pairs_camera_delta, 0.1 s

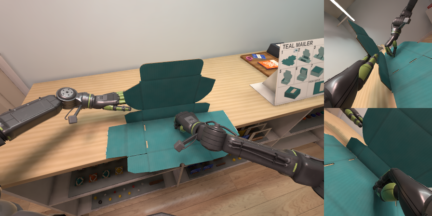R 72 88 634, -14 43 89, -39 -85 35, 0, tips 14 49 121, 22 52 126, 4 50 123, -12 51 122, -28 53 109. L -164 25 633, 48 52 71, -85 49 21, 30, tips 56 -104 75, 27 -143 97, 5 -153 102, -18 -145 98, -40 -123 85. Base. Head 12 46. Camera 1381, 0 -70 -72

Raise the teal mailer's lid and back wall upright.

R: position x=+0 y=+4 z=+4 rotation rx=-0.4 ry=+0.2 rz=-0.1 thumb thumb_x=+5 thumb_y=+23 thumb_z=-13 index index_x=-3 index_y=-18 index_z=-8 middle middle_x=+1 middle_y=-6 middle_z=-3 ring ring_x=+0 ring_y=+0 ring_z=+0 little little_x=+0 little_y=+1 little_z=+0 | L: position x=+7 y=+14 z=-10 rotation rx=+0.0 ry=+0.3 rz=+0.3 grip=-1 thumb thumb_x=+0 thumb_y=+0 thumb_z=+1 index index_x=+2 index_y=+1 index_z=+1 middle middle_x=+0 middle_y=+0 middle_z=+0 ring ring_x=+0 ring_y=-1 ring_z=-1 little little_x=+0 little_y=+0 little_z=+0 | base forward=+0 left=+0 turn_left=+0.0 | head pan=-0.1 tilt=+0.0
